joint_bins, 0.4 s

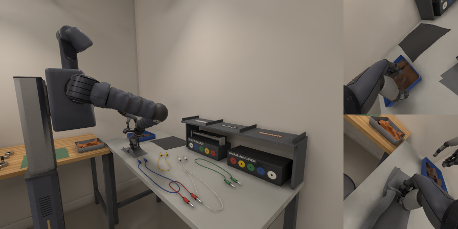R joints 70 14 -108 93 72 -33 -7, 392 104 14, 0 0 -100, -1 100 0, 0, tips 15 42 121, 20 57 124, 4 58 124, -12 56 122, -27 58 109. L joints 40 75 -58 121 46 -53 45, 478 309 124, 0 0 -100, -99 16 0, 50, tips 15 -14 125, 21 -79 125, 4 -79 125, -12 -80 122, -28 -82 109. Torso joints 781. Base. Camera -33 -955 432, 58 80 -15, 81 -59 -2

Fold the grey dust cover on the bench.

131 130 130 132 128 125 130 0 128 131 128 128 125 128 128 126 128 128 126 128 128 126 128 128 128 128 128 128 128 128 132 128 128 128 128 128 128 128 128 128 128 128 128 128 128 128 128 128 128 128
